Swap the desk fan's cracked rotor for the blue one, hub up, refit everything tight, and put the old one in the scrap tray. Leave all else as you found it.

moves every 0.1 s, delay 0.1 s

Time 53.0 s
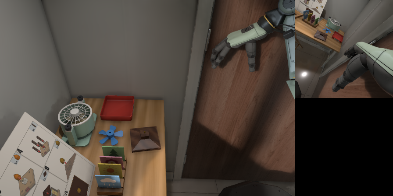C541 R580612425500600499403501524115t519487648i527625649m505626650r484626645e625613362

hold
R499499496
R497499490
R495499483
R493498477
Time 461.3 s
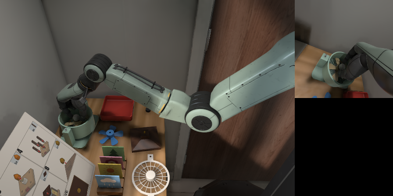C541 R430647394499600500408499539016t520532649i520580650m508553589r487549580e539614365

R500500500501534500500
R500500500501533500500
R500500500500532500500
R500500499500531500500
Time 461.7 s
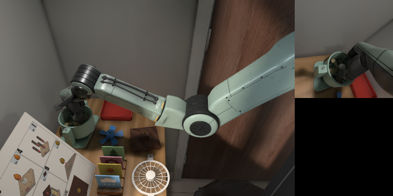C541 R429647393498600500439499579016t520532649i520580650m508553589r487549580e535612359

R500500499501528499500
R500500500500524499500
R500500500499520499500
R501500501499515499500
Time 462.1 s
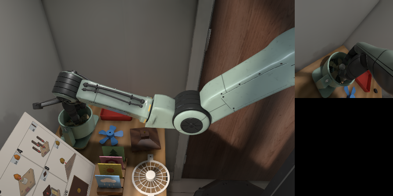C541 R429647393497600500475499597016t520532649i520580650m508553589r487549580e527605355

R500499501499507499500
R500499500500502499500
hold
hold
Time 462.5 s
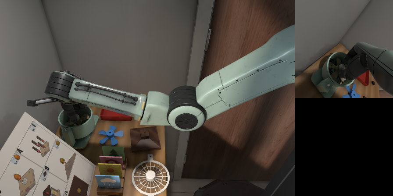C541 R429647393498600500485500599016t520532649i520580650m508553589r487549580e523601355

Rt500504500i500498500
Rt500506500i501496500
Rt500506500i501496500
Rt499501499i500496500
Rt500500499i500496500
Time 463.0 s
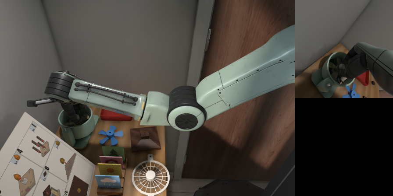C541 R429647393499600500485500599010t520535649i521577650m508553589r487549580e523601355

Ri500496500
Ri501495500
Rt500504499i500498499
Rt501508498i501495498m500500496r500500496
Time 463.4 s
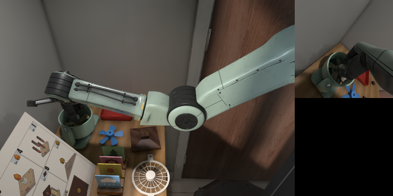C541 R429647394499600500485500599009t520534649i521573651m508553589r487549580e523601355

hold
R500500500t500507499m500500496
Rm500500496r500500497
Rm500500496r500500497
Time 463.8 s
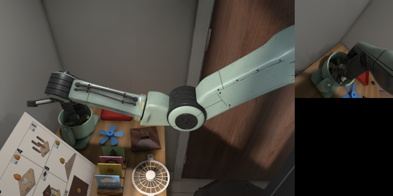C541 R429647393499600500485500599008t520536648i521573650m508553585r487549576e523601355

Rm500500496r500500497
Rm500500496r500501497
R500500500500498500500
R500500500500494500500
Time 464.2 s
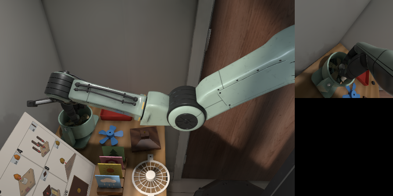C541 R429647393499600500485500599008t519536649i521573650m508553580r487549572e523601355

R500500500500490500500m500500499r500501498
R500500500500488500500
R500500500500486500500
R500500500500484500500
